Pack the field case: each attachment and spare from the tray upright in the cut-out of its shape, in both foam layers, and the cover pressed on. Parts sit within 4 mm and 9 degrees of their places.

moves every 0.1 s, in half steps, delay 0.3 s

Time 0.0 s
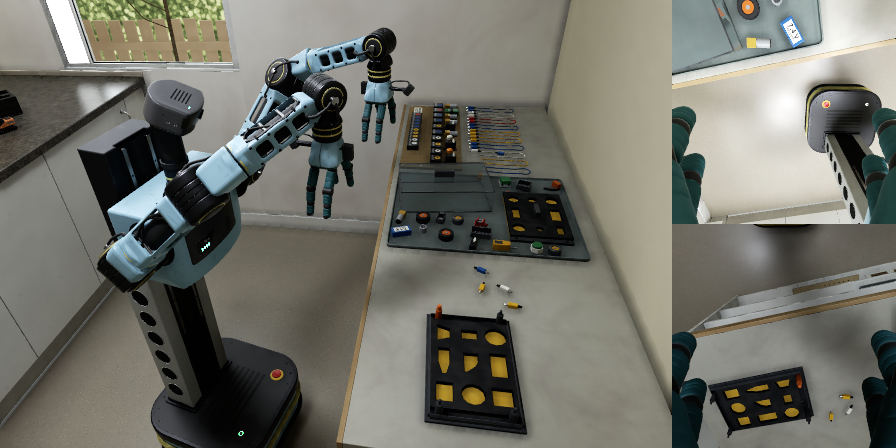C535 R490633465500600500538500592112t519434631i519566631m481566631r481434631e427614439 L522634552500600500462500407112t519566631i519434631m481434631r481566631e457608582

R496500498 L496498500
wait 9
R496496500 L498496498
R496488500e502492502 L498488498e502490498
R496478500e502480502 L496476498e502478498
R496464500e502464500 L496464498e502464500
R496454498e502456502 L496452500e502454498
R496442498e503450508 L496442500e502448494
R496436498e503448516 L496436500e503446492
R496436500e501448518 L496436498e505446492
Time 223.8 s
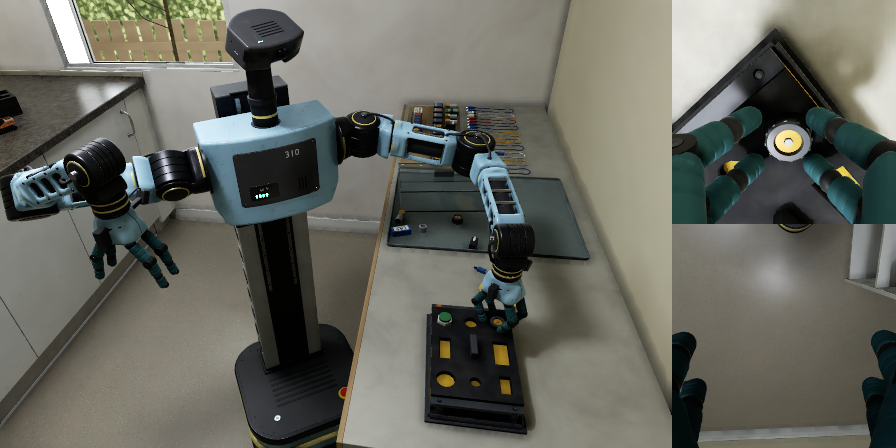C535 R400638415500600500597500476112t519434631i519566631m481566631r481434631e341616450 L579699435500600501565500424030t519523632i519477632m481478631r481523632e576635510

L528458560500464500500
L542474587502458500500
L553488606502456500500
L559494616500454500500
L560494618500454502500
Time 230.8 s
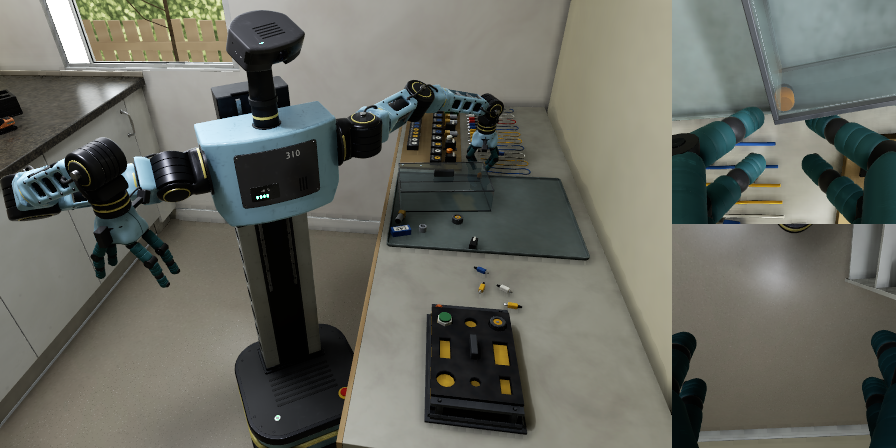C535 R400638415500600500597500476112t519434631i519566631m481566631r481434631e341617449 L616705622502599510403500526026t519521631i519479631m481479631r481521631e549629583

hold
hold
L498498498
hold
L498498498
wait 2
Re498492502 L500506500
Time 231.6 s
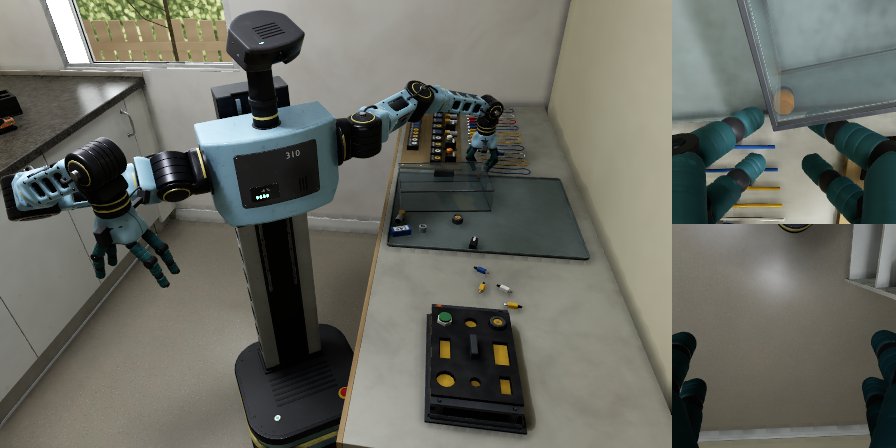C535 R400638415500600500597500476112t519434631i519566631m481566631r481434631e341617449 L616705622502599511403500526026t519521631i519479631m481479631r481521631e549629583

L500512500
L500518498
L500520498498502498500
L500518500
L500516500
L500512500
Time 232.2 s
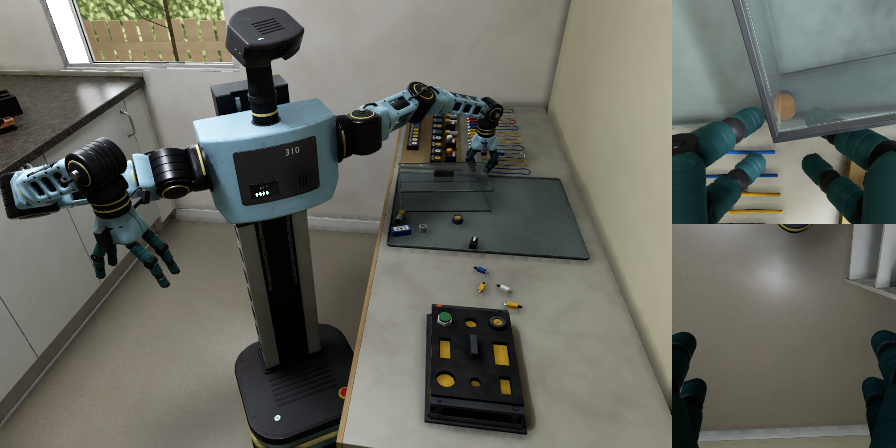C535 R400638415500600500597500477112t519434631i519566631m481566631r481434631e341616450 L616708622502599510403500526026t519521631i519479631m481479631r481521631e550630582

L500510500
hold
hold
hold
Lt500494500i500506500m500505500r500494500
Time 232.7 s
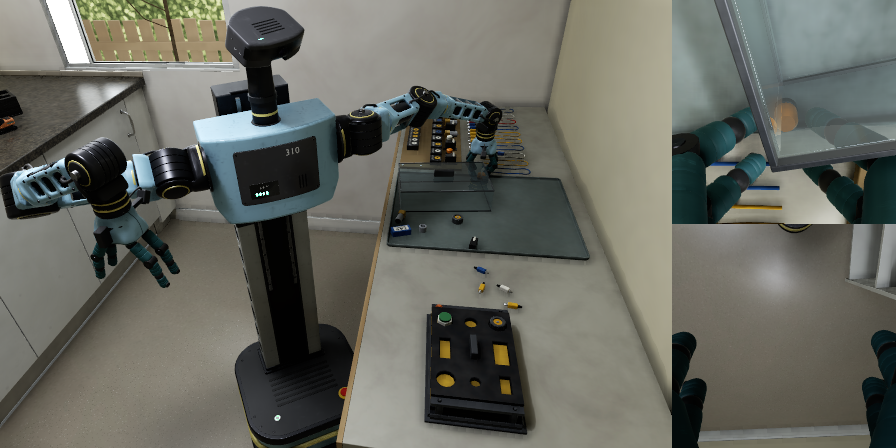C535 R400638415500600500597500476112t519434631i519566631m481566631r481434631e341616450 L616711622503599510404501527026t519521631i519479631m481479631r481521631e551633581

Lt500490500r500490500
Lt500495500i500506500m500505500r500495500
Lt500495500i500506500m500505500r500495500
Lt500499500i500501500m500505500r500497500
Lt500498499i500504498m500502499r500498499
Lt500494498i500510496m500507497r500492497
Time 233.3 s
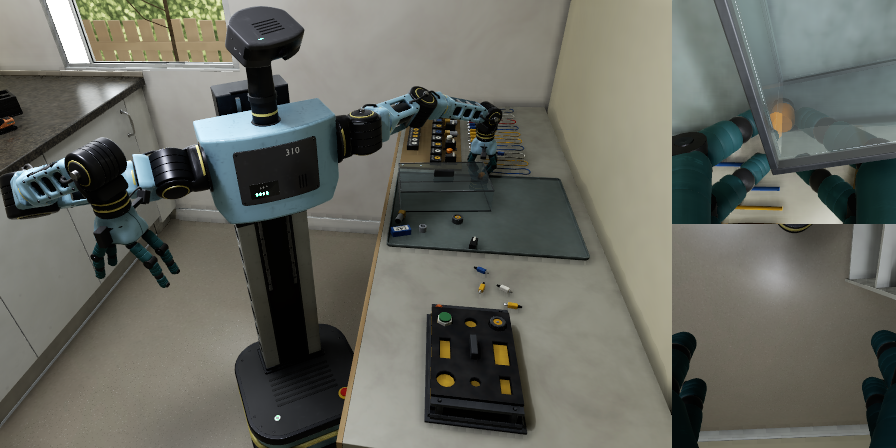C535 R400638415500600500597500476112t519434631i519566631m481566631r481434631e341616450 L616711622503599510404501527015t519515631i519484632m481484631r481514631e551633581

Lt500490496i500516493m500512494r500487494
Lt500489496i500517493m500513494r500486494
Lt500489495i500517492m500510495
Li500517493
Lm500508497
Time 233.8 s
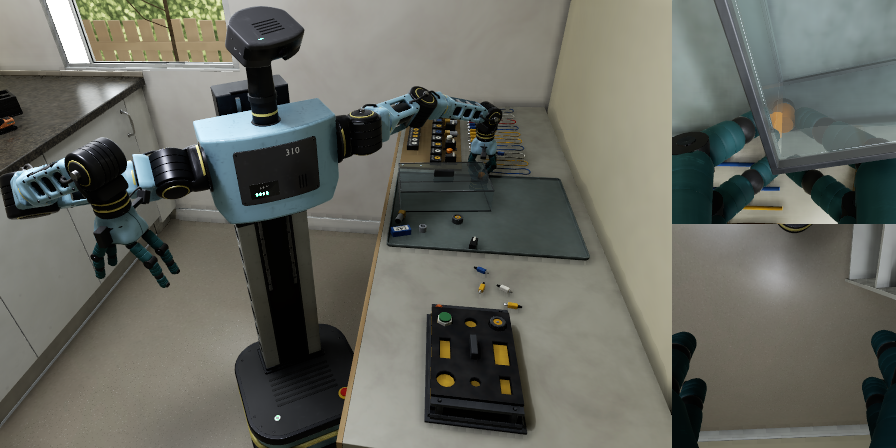C535 R400638415500600500597500476112t519434631i519566631m481566631r481434631e341616450 L616711622503599510404501527011t519513631i519486631m481493628r481506628e551633581

Lt500490496
hold
hold
L498490500
L498478500
L498458502
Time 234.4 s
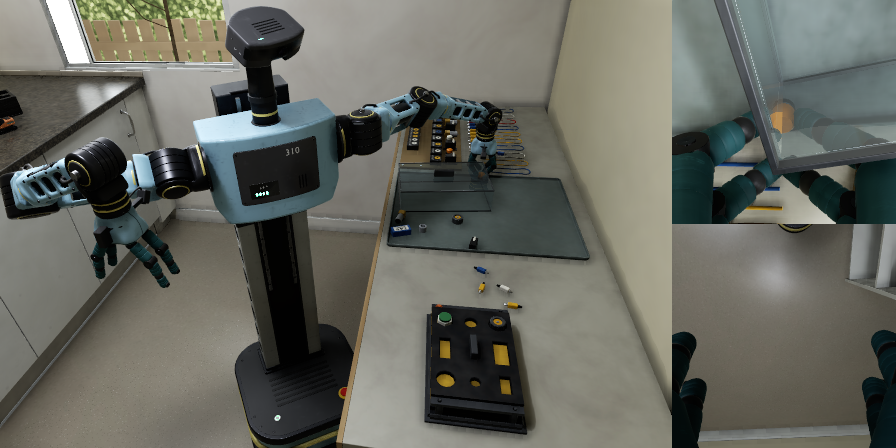C535 R400638415500600500597500476112t519434631i519566631m481566631r481434631e341616450 L616711622503599510404501527010t519513630i519486631m481493628r481505628e551633581

L498444502
L500430504500504500500
L502426502500508502500
L508430499500520502500
L514440497502530504500
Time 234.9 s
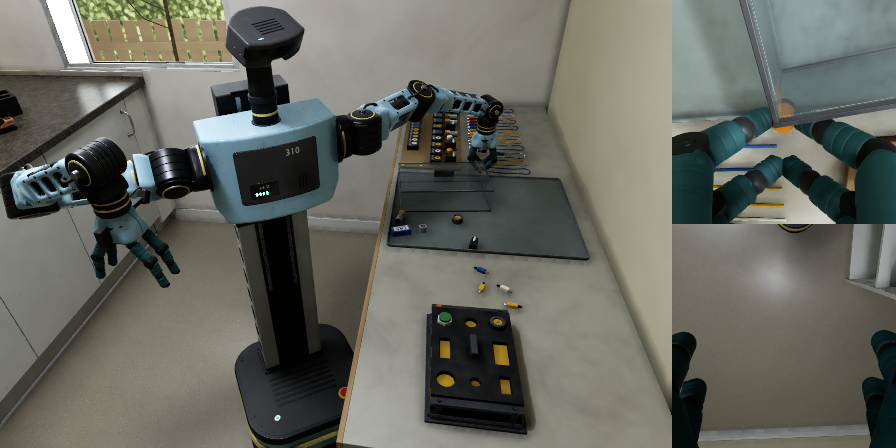C535 R400638415500600500597500476112t519434631i519566631m481566631r481434631e341616450 L616704622503599510404501527010t519513630i519486631m481493628r481505628e550629583

L518450497502534502500
L516460497502530502500
L510474497500520502500
hold
hold
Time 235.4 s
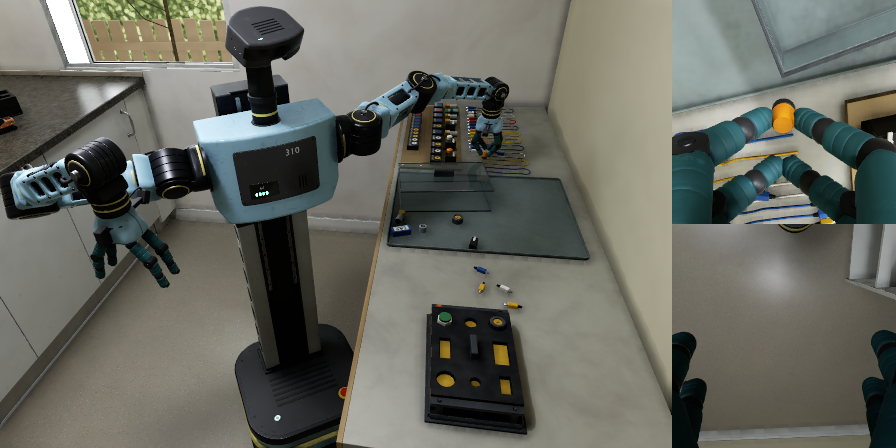C535 R400638415500600500597500476112t519434631i519566631m481566631r481434631e341616450 L619690622503599510410499543010t519513630i519486631m481493628r481505628e550622582

hold
L501498480500506500500
L503498456500514500500
L507496430498524500500
L510496412498528500500e479476511
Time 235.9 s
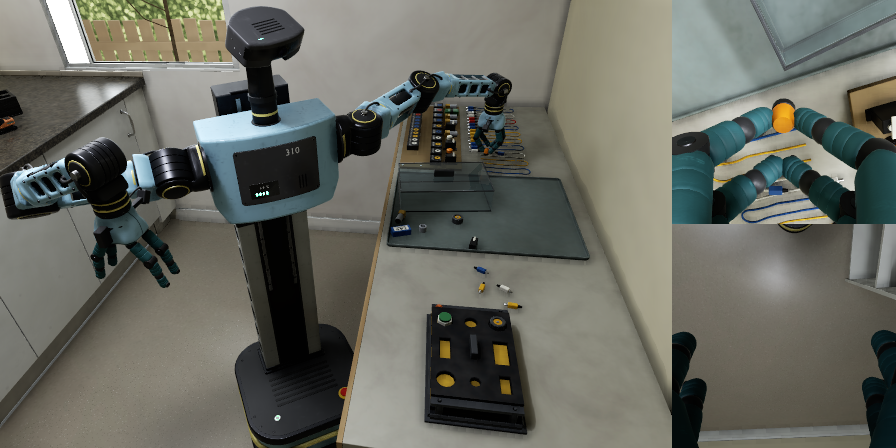C535 R400638415500600500597500476112t519434631i519566631m481566631r481434631e341616450 L620688622503600510413498549010t519513630i519486631m481493628r481505628e552622581

L513496393498534502500
L516498379498540502500
L517498371496542502500e500484498
L517498369496544502500
L515498369496544502500
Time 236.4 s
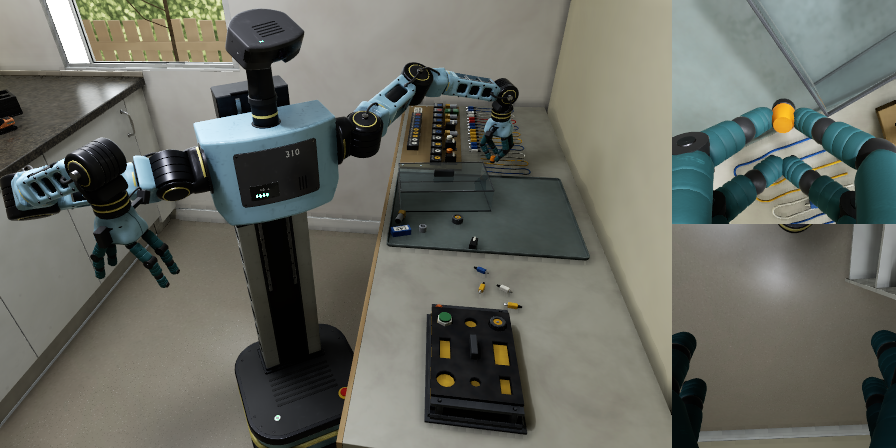C535 R400638415500600500597500476112t519434631i519566631m481566631r481434631e341616450 L622688605504600509424497565010t519513630i519486631m481493628r481505628e548616583

L511498368496544502500
L507498368496542502500e519498487
L505498366496540502500
L501498368496540500500
L495500369496540500500
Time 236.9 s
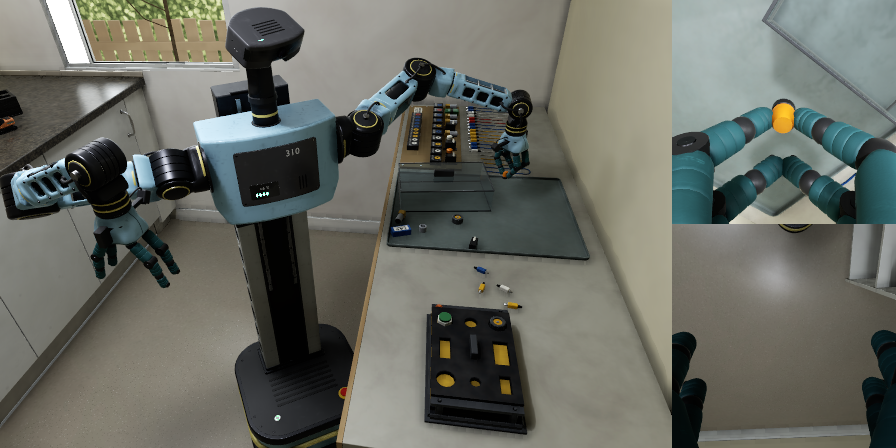C535 R400638415500600500597500476112t519434631i519566631m481566631r481434631e341616450 L626687576505600506450498586010t519512630i519486631m481493628r481505628e549613581

L484500371498538500500e521506481
L476500370498536500500
L470500374498534500500
L468500378498534500500
L464500377496534500500
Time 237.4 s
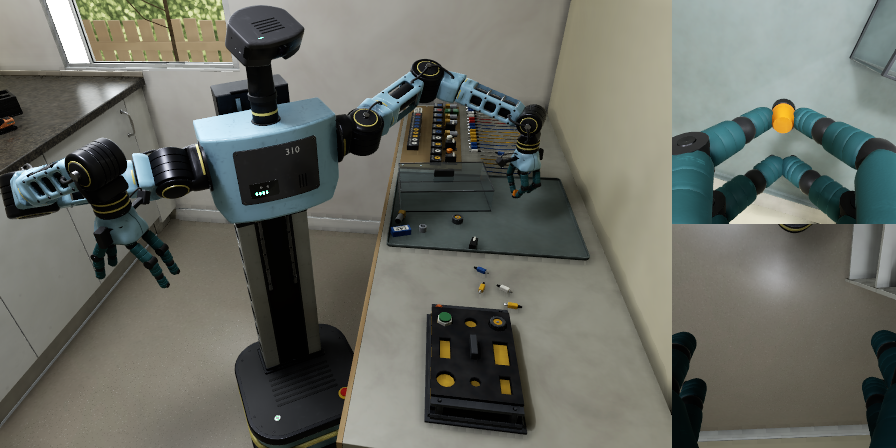C535 R400638415500600500597500476112t519434631i519566631m481566631r481434631e341616450 L625687547506600503477499597010t519512630i519486631m481493628r481505628e555612577

L460498375498532500500e530516470
L454498375498530502500
L452500377498528502500
L450500380498528500500
L448500382498528500500
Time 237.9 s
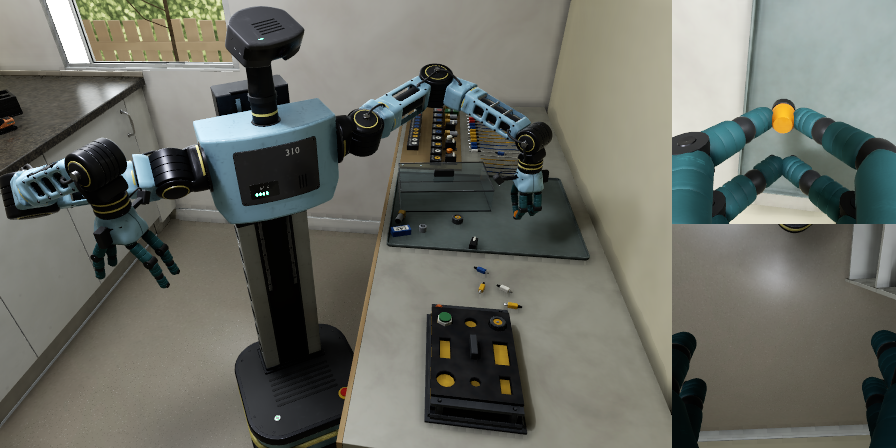C535 R400638415500600500597500476112t519434631i519566631m481566631r481434631e341616450 L618688519507600500503500600010t519512630i519486631m481493628r481505628e560614571

L445500384496528500500
L443500386496526500500
L443500384498526500500
L442500382498526500500
L442500378498526500500
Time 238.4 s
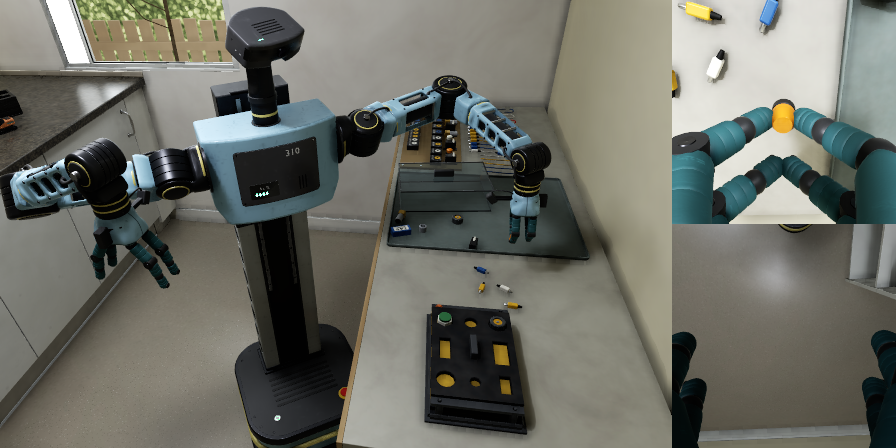C535 R400638415500600500597500476112t519434631i519566631m481566631r481434631e341616450 L607688492506600498524501597010t519512630i519486631m481493628r481505628e568619561

L440498378498526500500
L442496378498526500500
L442496378498526498500e515534395
L444498380496526498500
L444500382496526498500
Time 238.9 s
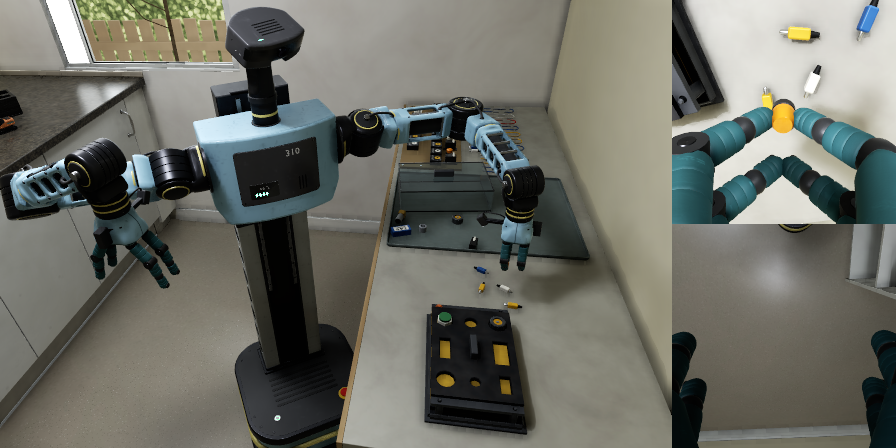C535 R400638415500600500597500476112t519434631i519566631m481566631r481434631e341616450 L595688465505600497543501590010t519512630i519486631m481493628r481505628e576627544

L441500384496526498500
L442498382498526498500
L442500382498526498500
L444500380498526498500
L442500382496526498500
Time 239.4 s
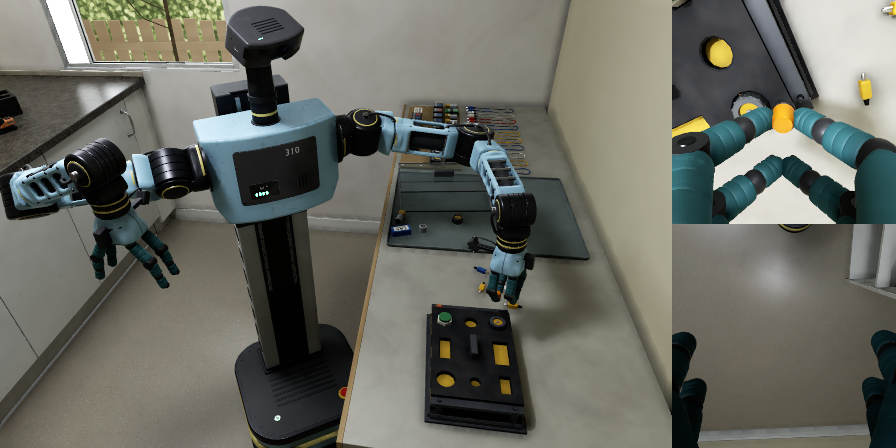C535 R400638415500600500597500476112t519434631i519566631m481566631r481434631e341616450 L582688439505600494560501580010t519512630i519486631m481493628r481505628e577634521

L441500384496526498500
L445500390496526498500
L451502399496524498500
L458502411496520496500
L463506425496516496500
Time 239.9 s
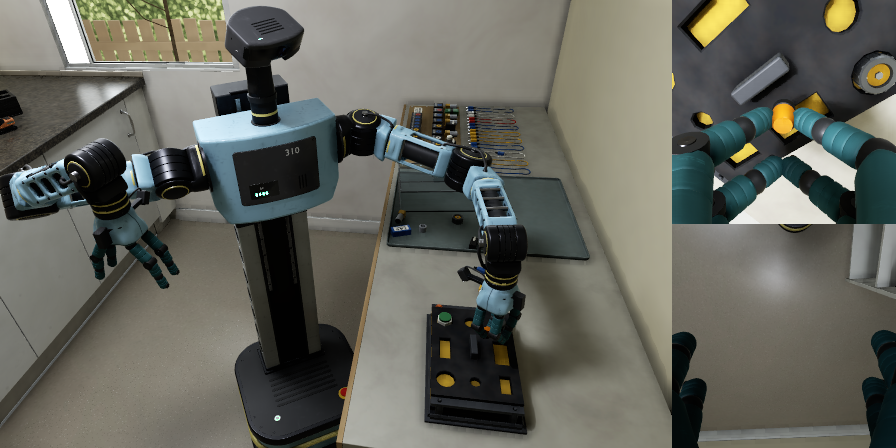C535 R400638415500600500597500476112t519434631i519566631m481566631r481434631e340616450 L570688412504600493574501567010t519512630i519486631m481493628r481505628e569637495

L475516446496512498500
L486526467498508498500
L497530486
L500524496
L502516502
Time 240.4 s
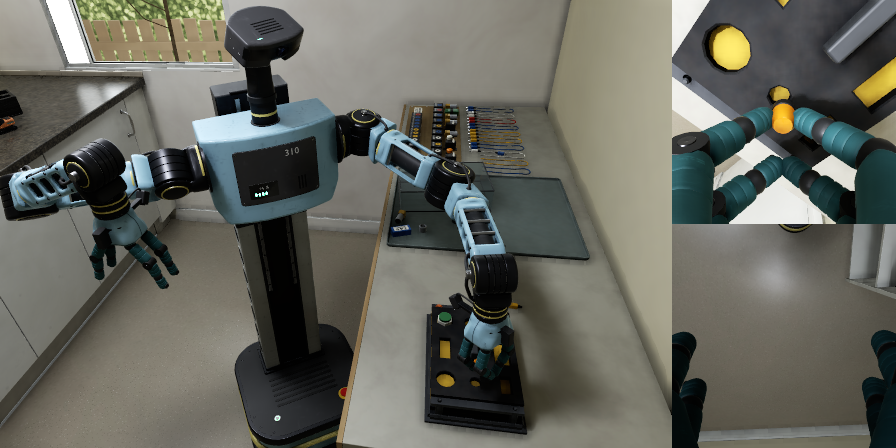C535 R400639415500600500597500476112t519434631i519566631m481566631r481434631e340616450 L561690394504600492583501556010t519512630i519486631m481493628r481505628e555636477

L502506504498500500500
hold
hold
hold
hold
